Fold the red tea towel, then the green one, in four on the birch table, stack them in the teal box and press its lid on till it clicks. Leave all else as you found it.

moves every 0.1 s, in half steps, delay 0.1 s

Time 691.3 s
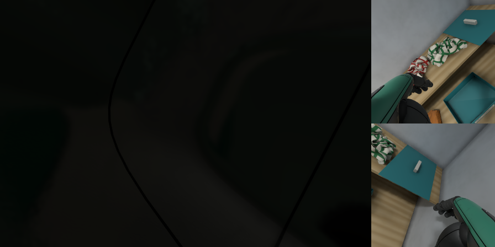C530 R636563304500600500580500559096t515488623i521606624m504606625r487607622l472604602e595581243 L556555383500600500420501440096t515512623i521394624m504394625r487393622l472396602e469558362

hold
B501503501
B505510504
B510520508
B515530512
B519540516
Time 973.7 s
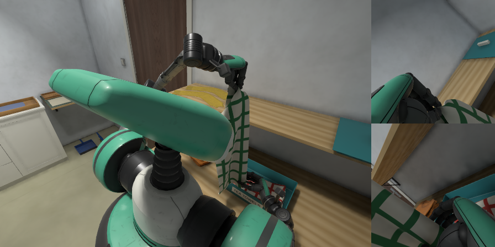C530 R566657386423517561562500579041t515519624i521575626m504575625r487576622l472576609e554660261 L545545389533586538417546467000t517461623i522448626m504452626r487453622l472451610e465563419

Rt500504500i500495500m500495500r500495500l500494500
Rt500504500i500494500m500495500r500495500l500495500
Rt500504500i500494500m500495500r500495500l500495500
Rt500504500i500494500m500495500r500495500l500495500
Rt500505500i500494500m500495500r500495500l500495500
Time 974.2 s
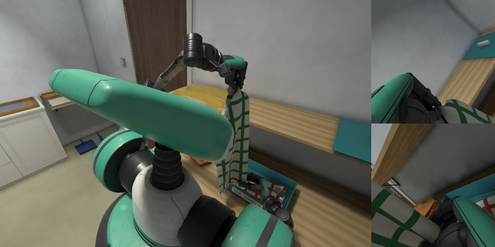C530 R566657386423517561562500579027t515525625i521566626m504567625r487568622l472567609e554660261 L545545389533586538417546467000t517461623i522448626m504452626r487453622l472451610e465563419

Rt500505500i500494500m500495500r500495500l500495500
Rt500505500i500494500m500495500r500495500l500495500
Rt500505500i500494500m500495500r500495500l500495500
Rt500505500i500494500m500495500r500495500l500495500
Rt500505500i500494500m500495500r500495500l500495500
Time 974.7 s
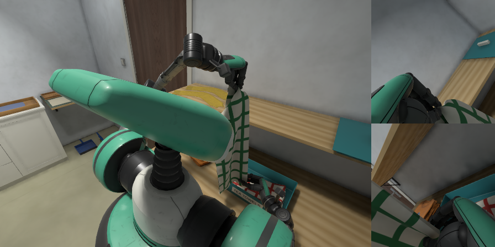C530 R566657386423517561562500579011t515532625i521557626m504560625r487560622l472560609e554660261 L545545389533586538417546467000t517461623i522448626m504452626r487453622l472451610e465563419

Rt500505500i500493500m500495500r500495500l500495500
Rt500505500i500493499m500495500r500495500l500495500
Rt500505500i500493499m500495500r500495500l501495500
Rt499506500m500495500r500495500l501495500
Rt499507500m500494500r500495500l500496500
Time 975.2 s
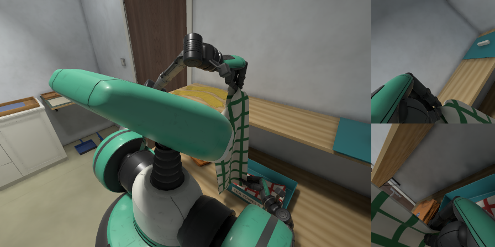C530 R566657386423517561562500579000t515536626i521550626m504553626r487552622l473552609e554660261 L545545389533586538417546467000t517461623i522448626m504452626r487453622l472451610e465563419

Rt500503499i500498499m500494499r500495500l500497500
Rt501515495i499492497m500495497
Rt502526490i498487494m501493495
Rt503534486i498484493m501492495
hold
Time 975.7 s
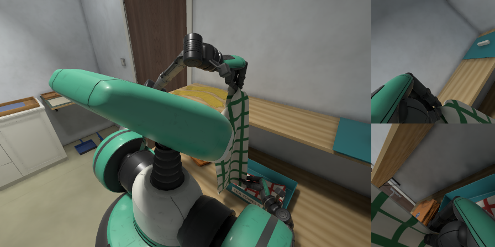C530 R566657386423517561562500579000t514537626i520550626m504552626r487547622l472549609e554660261 L545545389533586538417546467000t517461623i522448626m504452626r487453622l472451610e465563419

hold
hold
hold
hold
hold
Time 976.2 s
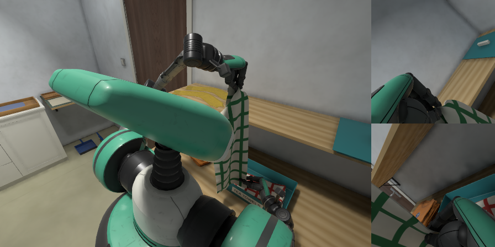C530 R566657386423517561562500579000t514537626i520550625m503552626r487547622l472549609e554660261 L545545389533586538417546467000t517461623i522448626m504452626r487453622l472451610e465563419

hold
hold
hold
hold
hold
hold
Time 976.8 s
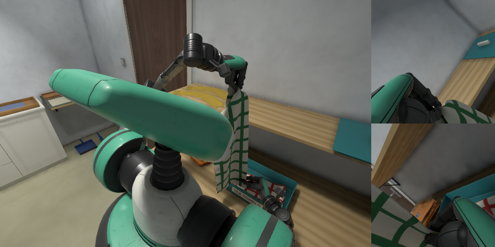C530 R566657386423517561562500579000t514537626i520550625m503552626r487547622l472549609e554660261 L545545389533586538417546467000t517461623i522448626m504452626r487453622l472451610e465563419

hold
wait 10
R502496494498500496500 L494502504
R504490486494498492500t504534485i499482492m502490495 L486506510498500502500i497521490
R508482478490496486500 L476510520496500504500t502476489e462504510
R514476470486496482500 L466516528494498504500e444502509
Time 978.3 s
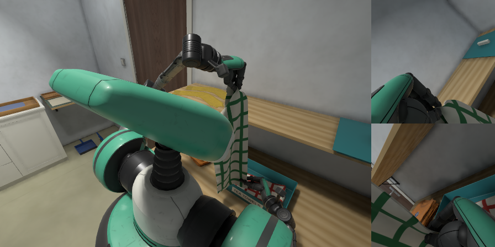C530 R567656384423522559561500579000t515537626i521549625m504552626r487547622l472549609e558658259 L543546391532587537417545467000t517460623i522448626m504452626r487453622l472451610e461564420

R519468460484494476500 L454520533492498506500e442516513
R519466454480492472500t503535484 L448524537490498506500t502477490i497521491e446528513
R521464454478492470500 L447524541490498506500e444534513
R521466454478492472500 L447528541490498508500e440532509
R521466456480492472500 L449534539490498508500m501509495e444534505
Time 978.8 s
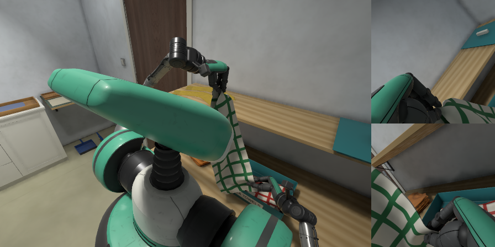C530 R572649373429550549557500582000t515537626i522549625m505552627r487547622l472549609e570647250 L530552401528591531416538462000t517461623i522448626m504452626r487453622l472451610e445571423

R519466456482492470500 L454544535490498508500e440538503
R519466458482492470500 L458556531490500510500
R521466460480492470500 L460564529490500510500
R521470460480492470500 L462574528488498510500
R521468460482492468500 L464576526488498508500
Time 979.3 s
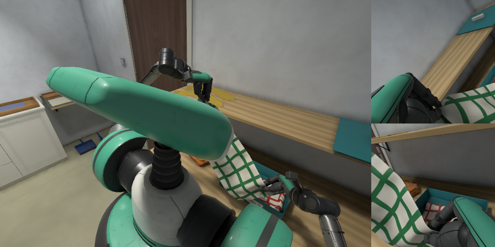C530 R578641361444575534551500586000t515537626i522549625m505552627r487547622l472549609e581634244 L518567409520595522413528458000t517461623i522448626m504453626r487453622l472451610e427582423

R518468462482492468500 L464578526488498508500
R516470464482492470500 L466578524488500510500
R512472468484494472500 L470580520490500510500
R508470474486494472500 L476584518490498508500
R506472478486494472500 L482588514490498508500
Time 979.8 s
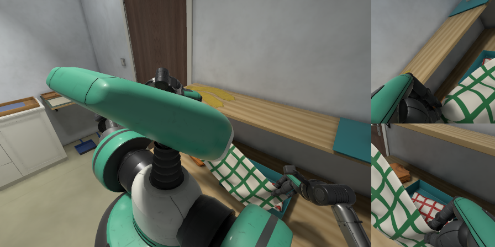C530 R584633351466592518546499589000t515537626i522549625m505553627r487547622l472549609e587621242 L509589415512599512412516455000t517461623i522448626m504453626r487453622l472451610e407588413

R504474482486492472500 L484590512490500510500
R502474484486492474500 L486592510490500510500
R500474484486494474500 L488590510492500510500
R502476486488494476500 L488582508492500508500
R502480488490496480500 L490568506494500506500
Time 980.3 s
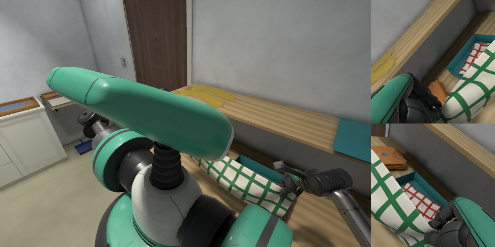C530 R585627346490599505540500592000t515537626i522549625m505553627r487547622l472549609e592612244 L505614418503600503411504454000t517461623i522448626m504453626r487453622l472451610e398588406

R500486492494496486500 L492548504496500504500
R500490494496498492500 L494530502498500504500
L498516500
R500498500498500498500
hold
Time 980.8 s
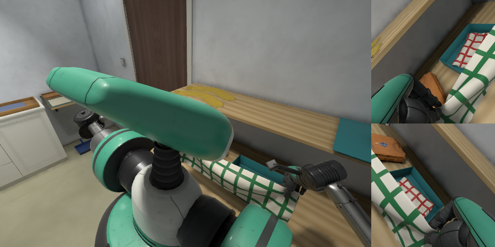C530 R586624344499600500538500592000t515537626i522549625m505553627r487547622l472549609e594610245 L503624419500600500411500454000t517461623i522448626m504453626r487453622l472451610e397588405

hold
hold
hold
hold
hold
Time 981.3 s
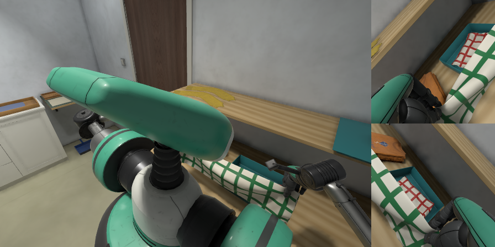C530 R586624344500600499538500593000t515537626i522549625m505553627r487547622l472549609e594610246 L503624419500600500411500454000t517461623i522448626m504453626r487453622l472451610e397588405

hold
hold
hold
hold
hold
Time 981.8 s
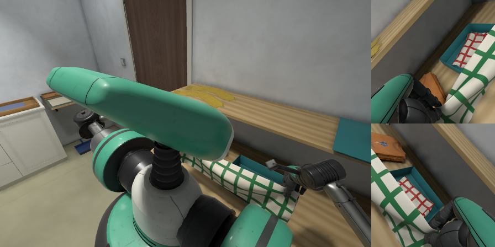C530 R586624344500600499538500593000t515537626i522549625m505553627r487547622l472549609e594610246 L503624419500600500411500454000t517461623i522448626m504453626r487453622l472451610e397588405

hold
hold
hold
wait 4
B499501500
B498505500
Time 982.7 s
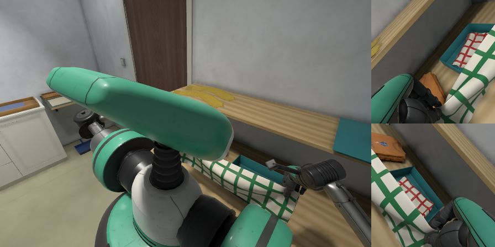C530 R586624344500600499538500593000t515537626i522549625m505553627r487547622l472549609e594610246 L503624419500600500411500454000t517461623i522448626m504453626r487453622l472451610e397588405

B496511500
B494517500
L494500504 B492522500
B490527500
B488532500
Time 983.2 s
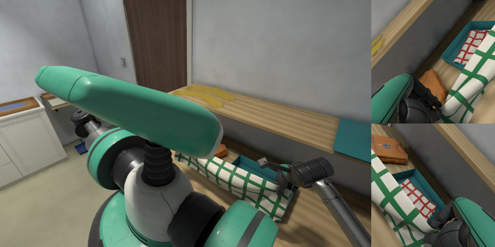C530 R578624347500600500538500593000t515537626i522549625m505553627r487547622l472549609e584610250 L495624422500600500411500454000t517461623i522448626m504453626r487453622l472451610e387588409

B486536500
B485539500
B484543501
R498498500 B483546501
B482547500
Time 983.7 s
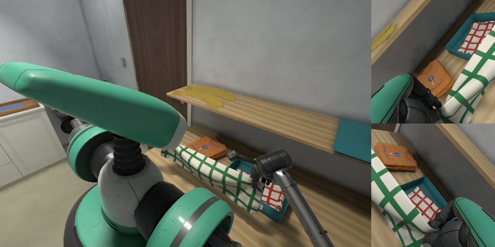C530 R557624356500600500538500593000t515537626i522549625m505553627r487547622l472549609e563610259 L474624430500600500411500454000t517461623i522448626m504453626r487453622l472451610e366588417

B482548500
B482549500
B482550500
B482549500
B482547500
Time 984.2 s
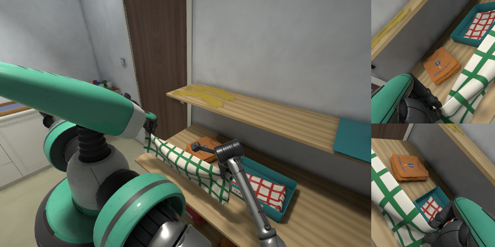C530 R531624366500600500538500593000t515537626i522549625m505553627r487547622l472549609e537610269 L448624441500600500411500454000t517461623i522448626m504453626r487453622l472451610e340588428

B483545500
B484543501
B485540501
B486536500
B488531500
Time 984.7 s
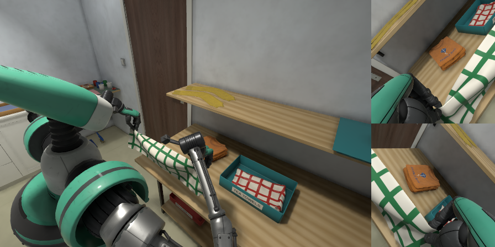C530 R508624376500600499538500593000t515537626i522549625m505553627r487547622l472549609e514610278 L425624450500600500411500454000t517461623i522448626m504453626r487453622l472451610e317588436

B490527500
B492522500
B494517500
B496511500
hold
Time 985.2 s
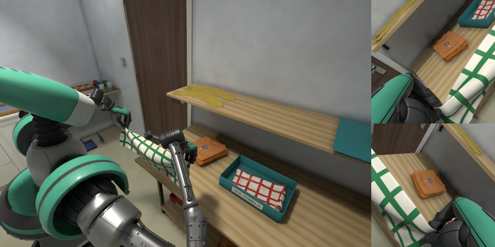C530 R495624381500600499538500593000t515537626i522549625m505553627r487547622l472549609e504610282 L413624455500600500411500454000t517461623i522448626m504453626r487453622l472451610e307588441

hold
hold
hold
hold
hold
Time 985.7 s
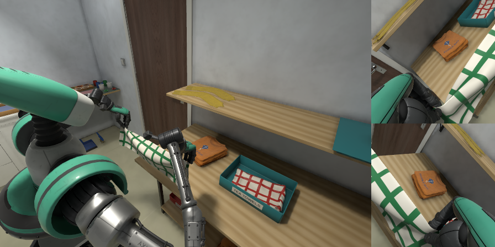C530 R496624380500600500538500593000t515537626i522549625m505553627r487547622l472549609e504610282 L413624455500600500411500454000t517461623i522448626m504453626r487453622l472451610e306588441

hold
hold
hold
hold
hold
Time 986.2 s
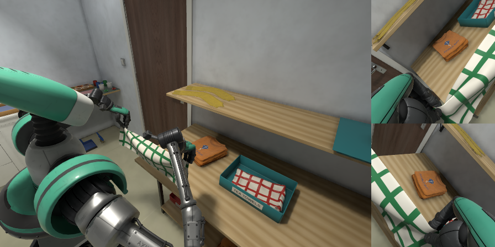C530 R495624380500600499538500593000t515537626i522549625m505553627r487547622l472549609e504610282 L413624455500600500411500454000t517461623i522448626m504453626r487453622l472451610e306588441

hold
hold
hold
hold
R500512500 L500512500
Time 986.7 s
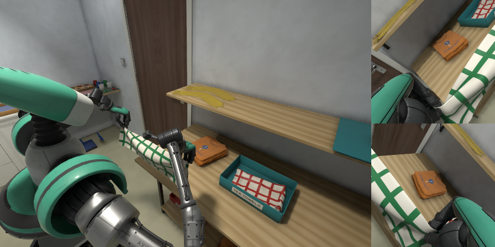C530 R495624381500600499538500593000t515537626i522549625m505553627r487547622l472549609e504610282 L413624455500600500411500454000t517461623i522448626m504453626r487453622l472451610e306588441

R500528500498500500500 L500528500500500502500
R500550500496500502500 L500552500498500504500
R500572500496500502500 L500572500498500504500
R502592500496500502500 L500590502496500506500
R502602500494500504500 L498602502496500506500
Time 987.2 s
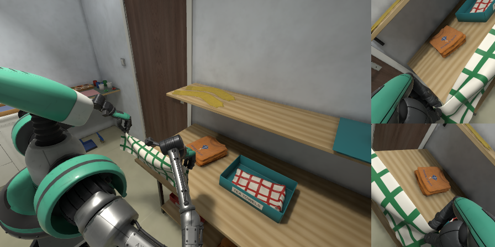C530 R495637381499600497538503593000t515537626i522549625m505553627r487547622l472549609e501611278 L413637456497600499411497454000t517461623i522448626m504453626r487453622l472451610e307590442

R502608500494500504500 L500608502498500506500
R504606502496500502500 L502608504498500506500
R510600508496500500500 L508600510
R516590518 L514590516
R526578528502500500500 L524578528
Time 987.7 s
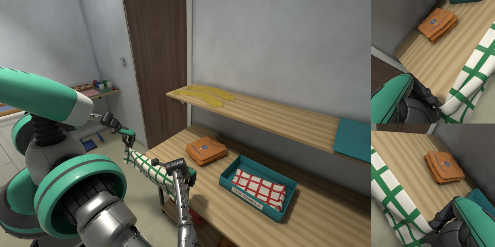C530 R497665381496600492537509592000t515537626i522549625m505553627r487547622l472549609e497622279 L414665457492600496412491454000t517461623i522448626m504453626r487453622l472451610e313598446

R534566538504500498500 L534568538502500498500
R541556545506500498500 L539556545504500494500
R543546549506502496500 L543546549504500494500
R545538551506502496500 L543538551504500494500e544530519
R545532551508500496500 L545534551504498494500
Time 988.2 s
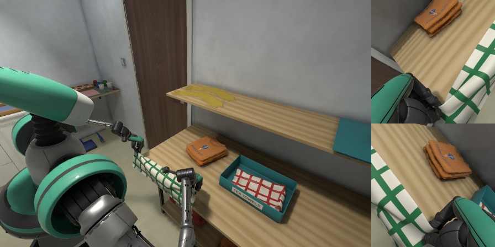C530 R507682392498600495538506592000t515537626i522549625m505553627r487547622l472549609e494635289 L424681468495600497411494454000t517461623i522448626m504453626r487453622l472451610e324609452

R545526551 L545526553504498494500
R545520549506500498500 L541522549504500494500
R541516545506500498500 L539516545
R537514540 L535516540502500496500
R536510538 L534512538
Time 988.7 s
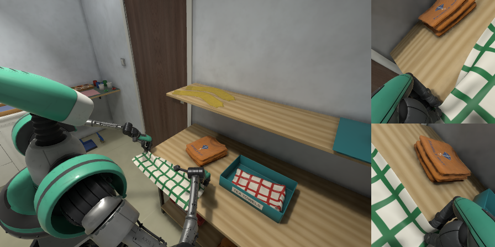C530 R519689405499600499537501593000t515537626i522549625m505553627r487547622l472549609e494640301 L435688481499600499411499454000t517461623i522448626m504453626r487453622l472451610e335616455

R532508534502500498500 L532510534
R528508530 L528508530
R522506524 L522508524
R516504518 L514506518
R510502512 L510504512m501509494
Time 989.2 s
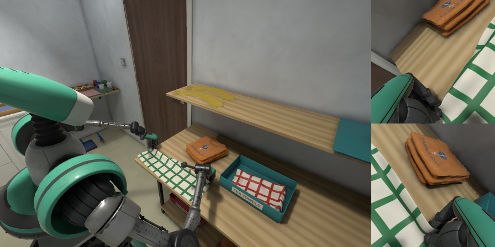C530 R526691413499600500537500593000t515537626i522549625m505553627r487547622l472549609e495641310 L443690489500600500411500454000t517461623i522448626m504452627r487453622l472451610e343619456

hold
R502500502 L502504502
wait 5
R500500502
hold
hold
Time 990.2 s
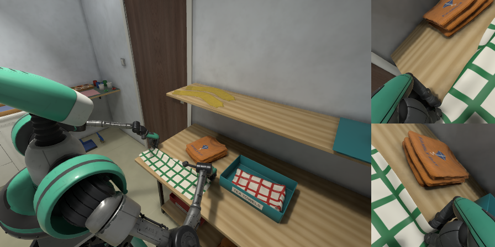C530 R527691415500600500538500593000t515537626i522549625m505553627r487547622l472549609e495641311 L444691490500600500411500454000t517461623i522448626m502454625r487453622l472451610e344619456

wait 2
Rt503530487i497486494m499491495r500502500l499502500 L498502500t501480491i497517492m502505496r500498500l500498500
Rt501513494i499502500m499503498r500507500l498508501 Lt499494497i499500499m501494499r500493500l498490501
Rt500492498i499516500m499515498r499519502l498519501 L498500500t498512501i499487500m501480500r499476502l499480501
Rt500483499i498522501m500520499r499522501l500520500 L500498500t498519502i499481499m501481500r499477500l500478500
R500498500t501478500i498520499m500517500r501514499 L500496500t498521502i499481499m501486499r500483500l501487499
Rt500488501i499512499m500508501r501507498l501508499 L500494500t499511501i499489499m501490500r501493498l502494499
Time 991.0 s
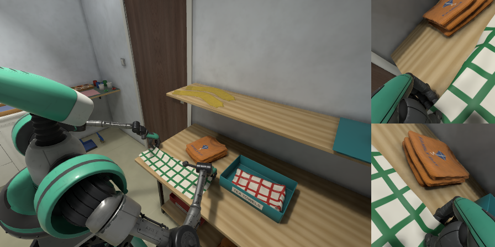C530 R527691415500600500538500593023t515528624i522566626m504568625r487567623l471568610e495641311 L443691490500600500411500454023t515473624i522434626m504435625r487431623l471430610e343619456

Ri499504499m500502500r501504499l501505500 Lt500503500i499497500r501498499l501496499
hold
Rt500501500l501502500 Li500501500
hold
R500496500 L500496500
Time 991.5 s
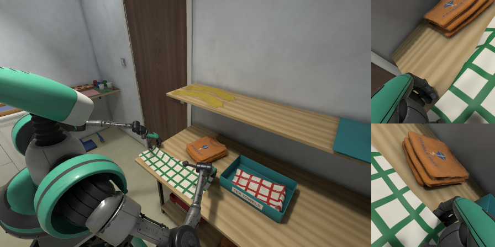C530 R527691415500600500538500593036t515521624i521573625m504572625r488572621l472575609e495641311 L443690491500600500411500454036t515479624i521428625m504428625r488427621l472425609e343619456

R500490500 L500490500
R502480500 L500482502
R504472498 L498474502
R502458496 L496460500
R500444492 L494448500
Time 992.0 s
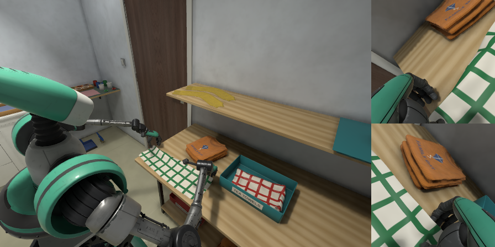C530 R527685415500600500538500593036t515521624i521573625m504572625r488572621l472575609e496640310 L443684491500600500411500454036t515479624i521428625m504428625r488427621l472425609e342617457

R496434486 L488436496
R494428482 L484428492
R492428482 L484430490e474468502
R492436484 L486436490e480468502
R494454488 L488454494
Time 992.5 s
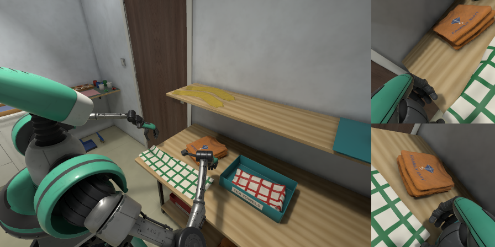C530 R526667410500600501538499593036t515521624i521573625m504572625r488572621l472575609e500635306 L439666489501600500412501453036t515479624i521428625m504427625r488427621l472425609e335609457

R496470492 L492470496
R498488496 L496486496
R500496498
hold
hold
R494500506500494500500t500497500i500503500m500503500r500503500l500503500 L502500492500504500500t500503500i500496500m500497500r500496500l500497500
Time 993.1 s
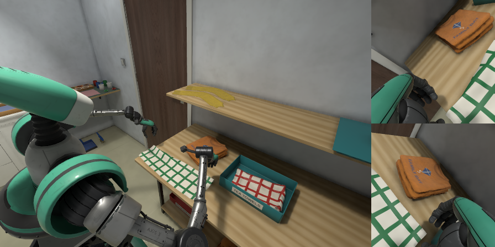C530 R526663409500600500538500593036t515521624i521573625m504572625r488572621l472575609e500633306 L438662488500600500411500454036t515479624i521428625m504427625r488427621l472425609e334608457

R488500516500486500500t500491500i500508500m500509500r500509500l500509500 L506500480500510500500t500509500i500491500m500491500r500491500l500491500
R480502526500476500500t500491500i500508500r500509500l500509500 L510502462500518500500i500491500r500491500
R474502536500466500500m500506500 L517504446500526500500
R465504544502456500500 L521504432500532498500
R461504552502450500500 L523504422500538498500
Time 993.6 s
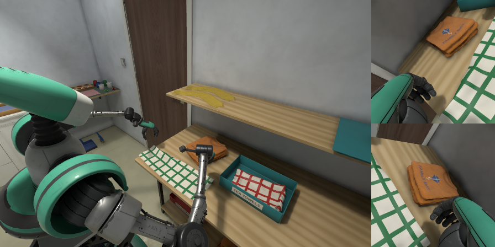C530 R521663416500600500517500599053t515513624i521581625m504581625r488582621l472584609e501634313 L441663479500600501405500468054t515487624i521419625m504419625r488418621l472416609e334608457

R459504553502446500500 L523504420500540498500
R457504553502446500500 L523506420498540500500
R457506553502446500500 L525508420498540500500
R455506553502448500500 L529510422500540498500
R451512553502448500500 L535512426500540498500
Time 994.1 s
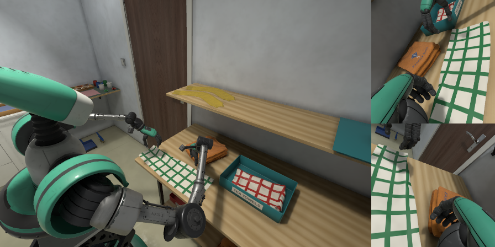C530 R509665430499600501468499595054t515512624i521581625m504582625r488582621l472584609e499633331 L448665458501600500400501505054t515488624i521418625m504419625r488418621l472416609e340612458

R445516553502448500500 L543516431498542500500e554518509
R441522553502448500500 L551522437498542500500e566520507
R439526551500450500500 L555526441500542500500e572524501
R443530547500454500500 L553532447500540500500e572526495
R447536541502460500500 L547538453500536498500
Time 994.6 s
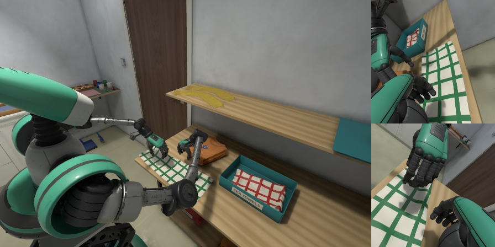C530 R494671445498600501428498569054t515512624i521581625m504582625r488582621l472584609e492629352 L460671440501600500410501543054t515488624i521418625m504419625r488418621l472416609e357618458

R458538533502468500500 L536540462498528498500
R472536526500478498500 L526536472500520500500
R482528516500486498500 L516528482500512500500
R490518508502492500500 L510518490500508498500
R496508504502496500500 L504508496
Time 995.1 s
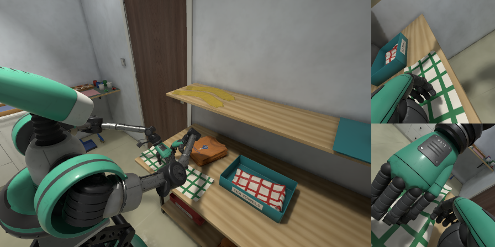C530 R485680452498600501414498550054t515512624i521581625m504582625r488582621l472584609e484626364 L468680432501600499420501560054t515488624i521418625m504419625r488418621l472416609e367623455

R498502502
hold
L500500500
hold
R500500498 L498500498 B501500500
R496500494 L496498494 B502500500
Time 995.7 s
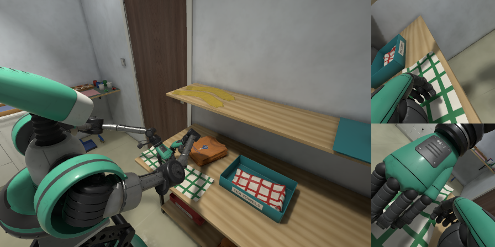C530 R485681452498600501413498549054t515512624i521581625m504582625r488582621l472584609e484626364 L469681432502600499421502561054t515488624i521418625m504419625r488418621l472416609e367624455

R494500492 L494498492 B504501500
R492500490 L492500490 B506501500
R492500488 L490500490 B508501500
R490500486 L490500486 B509501500
R488500482 L488500482 B511501500
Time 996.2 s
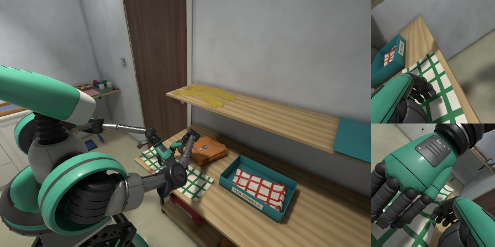C530 R485681452498600501413498549054t515512624i521581625m504582625r488582621l472584609e488629363 L468681432502600499421502561054t515488624i521418625m504419625r488418621l472416609e367624458

R484500480 L484500480 B512501500
R482500478 L484500480 B513501500
R482500476 L482500478 B514501500
R482500476 L480498474 B516501500
R482500476 L480500474 B516501500
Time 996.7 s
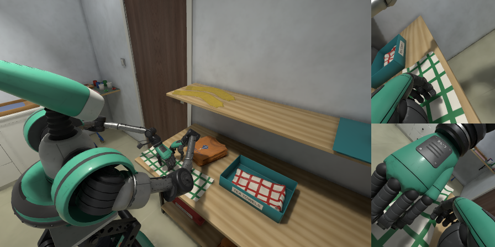C530 R485681452499600502413498550054t515512624i521581625m504582625r488582621l472584609e494635361 L468681431502600499421502561054t515488624i521418625m504419625r488418621l472416609e368624464

R480500474 L480500474 B516501500
R478500472 L480500474e490494504 B516502500
R480498472e510510472 L480498474 B517502499
R480500474 L480498476 B516501499
R480500476 L480500474 B516501500
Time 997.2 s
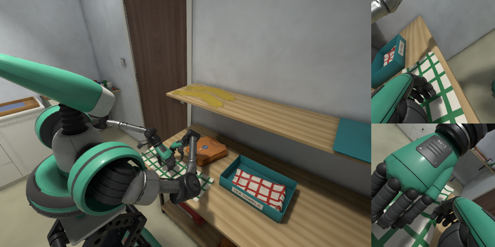C530 R485681452499600502413498550054t515512624i521581625m504582625r488582621l472584609e502638359 L469681431502600499421502561054t515488624i521418625m504419625r488418621l472416609e370623472

R482500474 L480500474 B515502500
R482498478 L482498476 B515502500
R482500480 L482500478 B514501500
R484500480 L484500480 B513501500
R488500480 L486500482 B511501500
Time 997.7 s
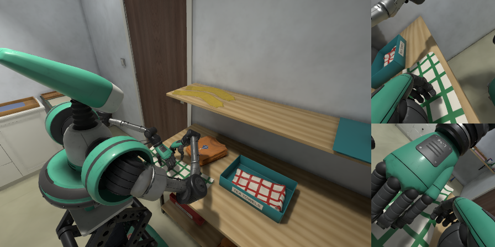C530 R485681452498600501413498550054t515512624i521581625m504582625r488582621l472584609e507641360 L468681432502600499421502561054t515488624i521418625m504419625r488418621l472416609e372624478

R488500484 L488498484 B509501500
R488498488 L488498486 B508500500
R490498488 L490498488 B507500500
R494500492 L494500492 B505501500
R498500496 B503501500
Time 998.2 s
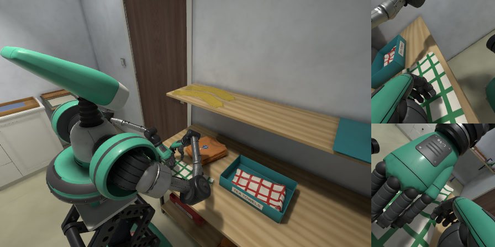C530 R485681452498600501413498550054t515512624i521581625m504582625r488582621l472584609e509642360 L469681432502600499421502561054t515488624i521418625m504419625r488418621l472416609e373624481

R496498498
L498498498
hold
hold
hold
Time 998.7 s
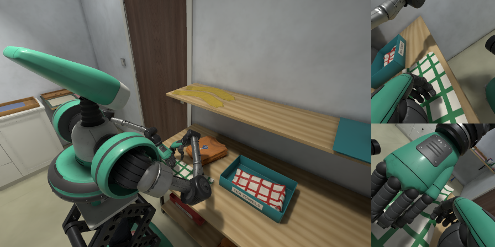C530 R485681452498600501413498550054t515512624i521581625m504582625r488582621l472584609e510642360 L468681431502600499421502561054t515488624i521418625m504419625r488418621l472416609e373624481

R500508500 L500508500
R500516500 L500516500
R498526500 L498526500
R498532500 L498534500500498500500
R500540500500498500500 L500540500
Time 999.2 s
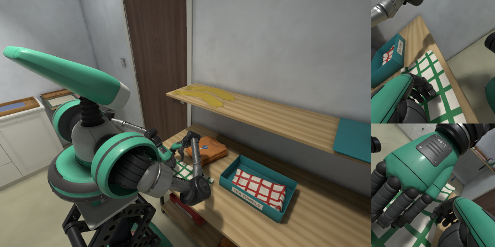C530 R485685452498600501413498550054t515512624i521581625m504582625r488582621l472584609e508644360 L468685432502600499421502561054t515488624i521418625m504419625r488418621l472416609e373626480

R500540500 L500540500
R500534498 L500532500
R500524500 L498524500
R500516500 L498518500
R500514498 L498520500
